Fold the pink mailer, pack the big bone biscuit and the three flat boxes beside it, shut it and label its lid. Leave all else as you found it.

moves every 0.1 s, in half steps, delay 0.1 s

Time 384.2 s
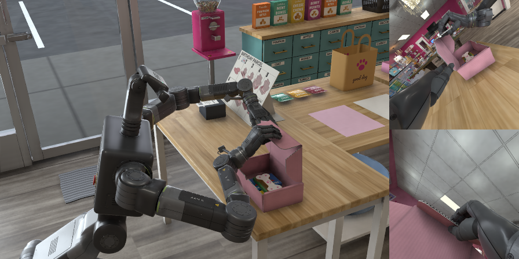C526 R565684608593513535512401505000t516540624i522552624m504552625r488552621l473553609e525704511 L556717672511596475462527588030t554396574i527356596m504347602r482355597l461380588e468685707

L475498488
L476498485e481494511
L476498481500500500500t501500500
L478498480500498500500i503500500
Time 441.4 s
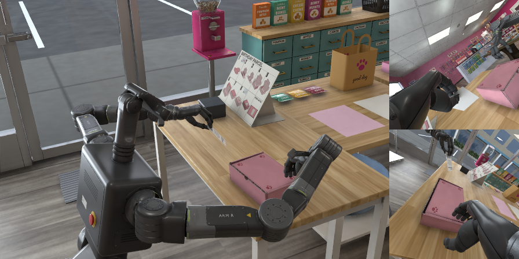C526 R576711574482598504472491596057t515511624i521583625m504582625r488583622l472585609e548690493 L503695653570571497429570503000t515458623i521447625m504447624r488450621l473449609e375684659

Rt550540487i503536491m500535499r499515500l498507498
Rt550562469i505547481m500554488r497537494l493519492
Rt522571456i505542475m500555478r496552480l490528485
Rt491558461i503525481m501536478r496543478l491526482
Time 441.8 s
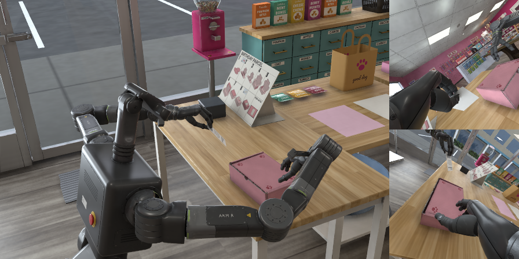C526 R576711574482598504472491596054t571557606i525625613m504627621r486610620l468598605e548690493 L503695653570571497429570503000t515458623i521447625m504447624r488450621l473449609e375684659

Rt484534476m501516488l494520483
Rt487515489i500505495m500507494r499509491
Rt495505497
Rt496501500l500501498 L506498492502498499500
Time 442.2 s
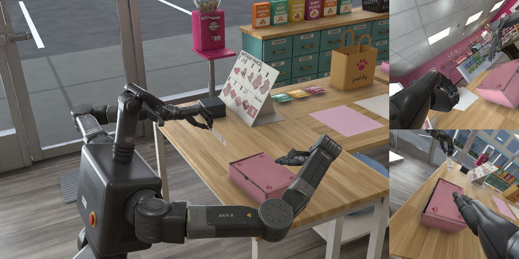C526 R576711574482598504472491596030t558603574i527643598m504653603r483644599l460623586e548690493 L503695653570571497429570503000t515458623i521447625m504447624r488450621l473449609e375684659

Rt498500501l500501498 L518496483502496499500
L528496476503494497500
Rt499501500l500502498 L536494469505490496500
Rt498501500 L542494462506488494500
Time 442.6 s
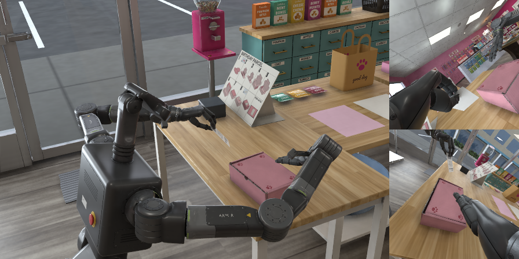C526 R576711574482598504472491596031t556603574i526644597m504654602r483645597l460622587e548690493 L508695650571571501429571502000t515458623i521447625m504447624r488450621l473449609e378684661

Rt500501500 L547490458506486492500e567518521
Rl499501498 L555492451507484491500
L564496440507482491500
L567492430509480490500
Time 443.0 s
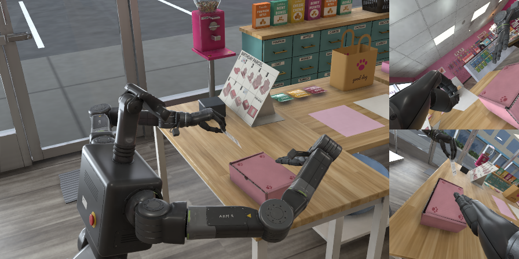C526 R576711574482598504472491596030t556604574i526644597m504654602r483645597l460623585e548690493 L519694642573567511433574498000t515458623i521447625m504447624r488450621l473449609e391687665

Rt501499500l500501499 L562494430509480490500
Rt501500500 L558496429509480490500i500507498r500501500
Rt499500500 L552498429509480490500
Rt499500500l500501498 L550502425508482493500
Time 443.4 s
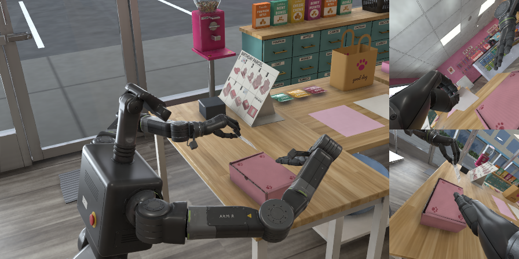C526 R576711574482598504472491596030t557604574i526644597m504654602r483645597l460623585e548690493 L532693628575561526438579494000t515458623i521447625m504447624r487450621l473449609e418693667

L550510424504484494500e625526459
L550518424504486494500
Rl500501499 L547522427504486494500
L544528430504486494500e599532436
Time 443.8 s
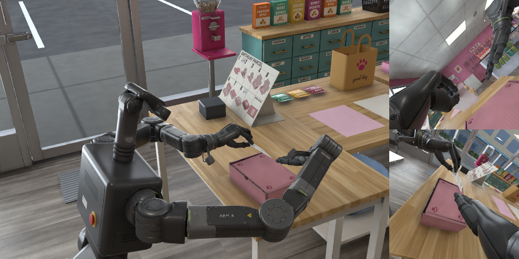C526 R576711574482598504472491596030t555604574i526644597m504654602r483645597l461622587e548689492 L543696613574556536443582490000t515458623i522447625m504447624r487450622l473449609e444699659

L540526433504486494500
Rl499502498 L533522442502490495500
L523518456503492497500
L511512477e526506472
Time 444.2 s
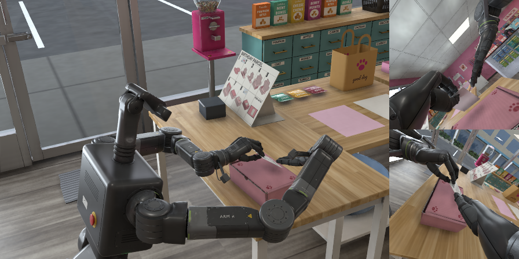C526 R576711574482598504472491596030t555604574i526644597m504654602r483645597l460623585e548690492 L551701601573553544447584487000t515458623i522447625m504447624r487450622l473449609e462706646

L503504490
hold
hold
hold
hold
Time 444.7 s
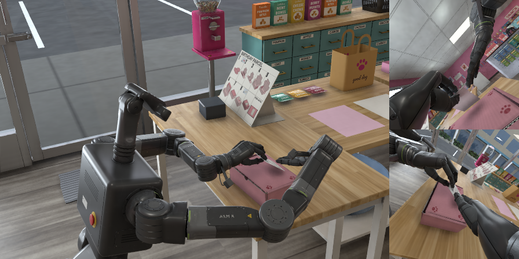C526 R576711574482598504472491596030t555604574i526644597m504654602r483645597l460623585e548690492 L552703598572552545447584487000t515458623i522447625m504447624r487450622l473449609e466706643

hold
L495496504
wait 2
L498498501
Lt501493498i499507497m500501499r501503499l500501500
hold
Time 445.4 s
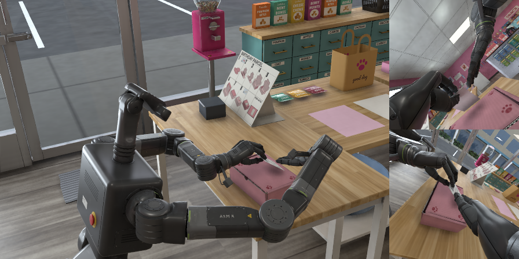C526 R576711574482598504472491596030t555604574i526644597m504654602r483645597l460623585e548690492 L552703599572552545447584487000t515458623i522447625m504447624r487450622l473449609e465706643

R497498503 L498502501499498498500
R496500506 L500506500496498495500
R494502508500502500500 L503510501495498493500
R494502508 L503510501497498492500
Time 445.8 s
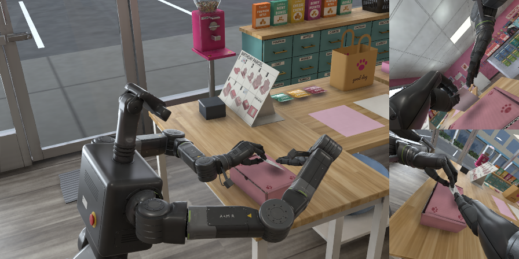C526 R576711574482598504472491596030t555604574i526644597m504654602r483645597l460623585e548690493 L552703599573552545448585486000t516458623i521448625m504448624r488451622l473450609e465707643

R495502510499502503500 L500508500499500496500
R495504510 L498504501
R494504508 L496504501
R493506509500502500500 L498504501
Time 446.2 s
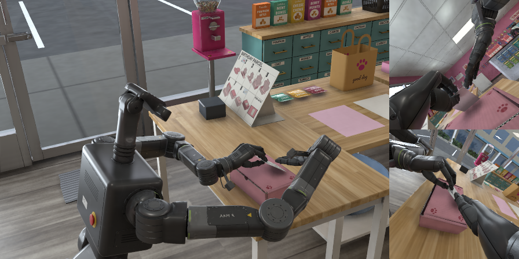C526 R575712576481598504474491596030t555604574i526644597m504654602r483645597l460623585e548690494 L553705599574550545451586485000t516458623i521448625m504448624r488451622l473450609e465709642

R493506509 L497504499
R493506509 L497504499
R494506508 L495504498
R494506506 L493504498
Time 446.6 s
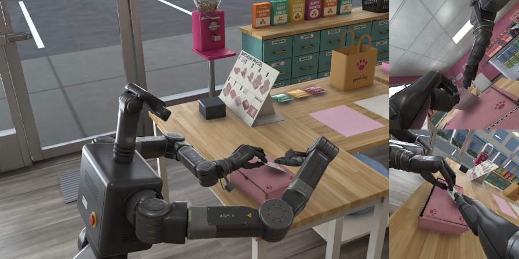C526 R574714578481598504474491596030t555604574i526644597m504654602r483645597l460623585e548691495 L553707599574550545451586485000t516458623i521448625m504448624r488451622l473450609e465710642

R494506506 L492504496
R494506506 L495504498
R494506506 L495504498
R493508505 L496504499
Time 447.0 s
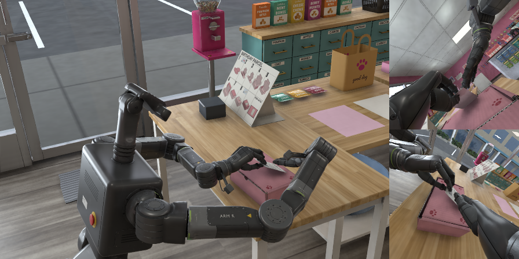C526 R574716579481598504474491596030t555604574i526644597m504654602r483645597l460623585e548692496 L552708598574550545451586485000t516458623i521448625m504448624r488451622l473450609e464711642

R491508505 L495502498
R491506505 L495502498
R493506505 L495504498
R493506505 L496506499e500498500
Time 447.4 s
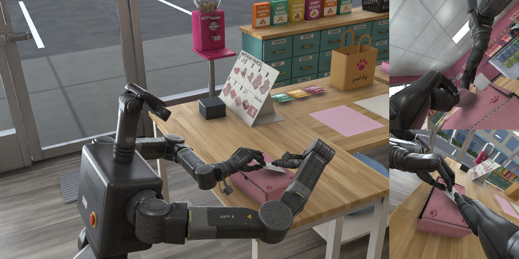C526 R573718581481598504474491596030t555604574i526644597m504654602r483645597l460623585e548693496 L551709598574550545451586485000t516459623i521448625m504448624r488451622l473450609e464712642

R494508506 L494506500
R492506507 L493504498
R491508505 L495506498t501491497i499506498m500501500r500501500
R492506503 L495508498
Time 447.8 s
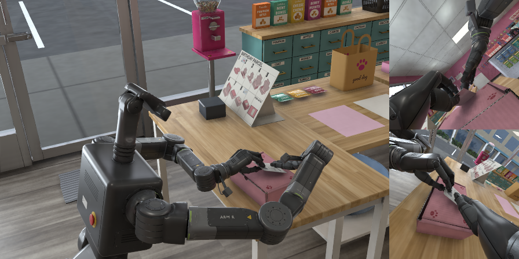C526 R572720582481598504474491596030t555604574i526644597m504654602r483645597l460623585e548695496 L551711598574550545451586485000t516459624i521448625m504448624r488451622l473450609e464712642

R496504499
hold
L497498499
hold
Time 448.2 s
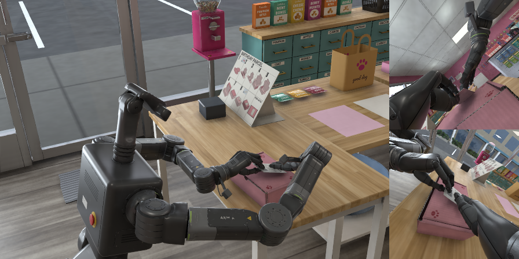C526 R571721582481598504474491596030t555604574i526644597m504654602r483645597l460623585e547695496 L550712597574550545451586485000t516458624i521447625m504448624r488451622l473450609e464713642

hold
hold
R496498501
hold
R494498502
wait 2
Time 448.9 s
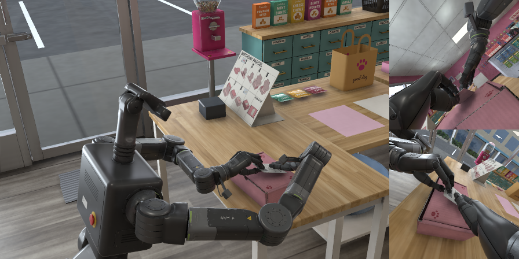C526 R571721582481598504474491596030t555604574i526644597m504654602r483645597l460623585e547696496 L550712597574550545451586485000t516458624i521447625m504448624r488451622l473450609e464713641

hold
R500498500499502503500 L498498501
R502500499498504505500 L497500503
R500502500498506505500 L495504504
R498504501 L494506502
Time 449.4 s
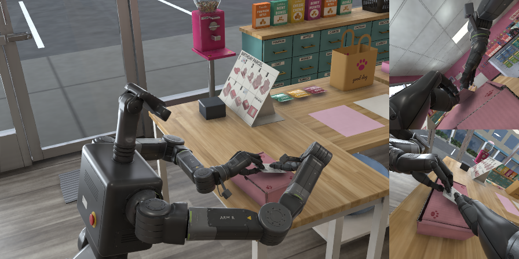C526 R571722582479598503476491597030t555604574i526644597m504654602r483645597l460623585e547695496 L550712598574550545451586485000t516458624i521447625m504448624r488451622l473450609e464713642

R498506501 L496504499
R497506499 L497502499
R497506499
R497504499
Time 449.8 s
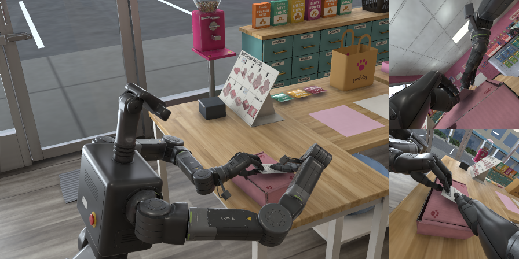C526 R571723582478597503478492597030t555604574i526644597m504654602r483645597l460623585e547697496 L550714598574550545451586485000t516459624i521447625m504448624r488451622l473450609e463714642

R498502501
R498500501
hold
R497498499
hold
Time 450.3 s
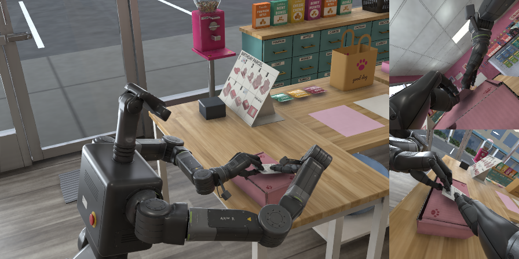C526 R571724582478597503478492597030t555604574i526644597m504654602r483645597l460623585e547697496 L550714598574550545451586485000t516459624i521447625m504448624r488451622l473450609e463714642

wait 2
R498498501
R498500501
hold
R497500499
hold
R497500499
Rm500499501
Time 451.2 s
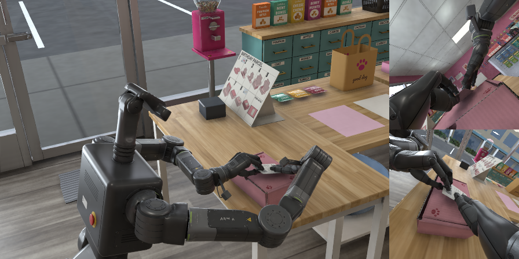C526 R571725582478597503478492597030t555604574i526644597m504654602r483645597l460623585e547697496 L550714598574550545451586485000t516459624i521447625m504448624r488451622l473450609e463714642

Rm500501499
R498500501
Rm501501499
Rm500498501
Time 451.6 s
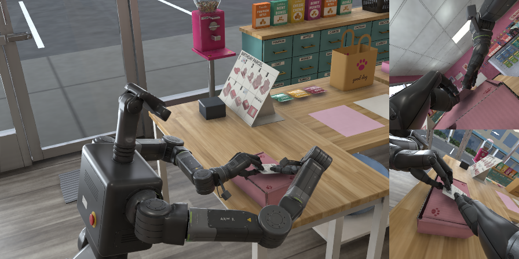C526 R571725582478597504478491597031t555604574i526644597m504655600r483645597l460623585e547697496 L550714598574550545451586485000t516459624i521447625m504448624r488451622l473450609e463714642

Rm500498502
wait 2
Rm500498502
Lt500493498i500505498
Lt500498499i500502499
R497500499m500498502 L498496501t500501500i500499500m500499500r500499500l500499500
Lt500501500i500498500m500498500r500498500l500498500
Lt500501500i500498500m500497500r500497500l500497500
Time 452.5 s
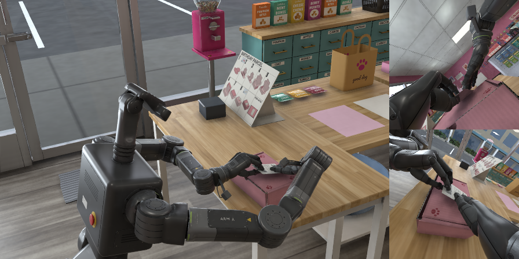C526 R571725582478597504478491597030t555604574i526644597m504654601r483645597l460623585e547698496 L550714598574550545451586485000t516460624i521447625m504448624r488451622l473449609e463714642

Rm500497503 Lt500501500i500498500
Rm500497504 Lt500501500
Lm500499500r500499500
Lt500502500i500498500m500498500r500498500l500498500
L497496499t500504500i500495500m500496501r500492500l500494500
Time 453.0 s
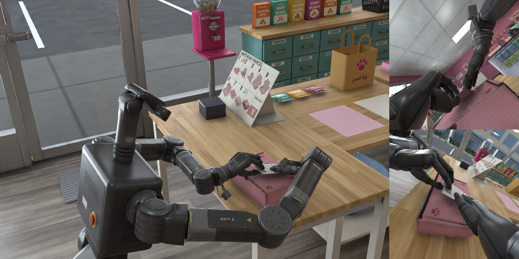C526 R571725582478597504478491597030t555604574i526644597m504654601r483645597l460623585e547698496 L550713598574550545451586485002t516462624i521444625m504445624r488448622l473447609e463714642

L495494498t500504500m500495501l500493500
L490494495t500503500i500497500r500493500l500494500
L485496493t500502500l500495500
L482498491
